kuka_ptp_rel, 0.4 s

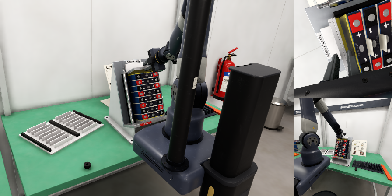R joints 25 10 126 114 21 -39, 467 -109 358, 82 -2 -57, -57 2 -82, 18. Torso joints 589. Base. Camera -484 636 704, 71 -58 -40, -60 -80 8

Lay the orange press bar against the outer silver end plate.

PTP_REL {A1 1.66, A2 -3.98, A3 1.63, A4 -7.81, A5 0.38, A6 7.14}
GRIP(18.3)
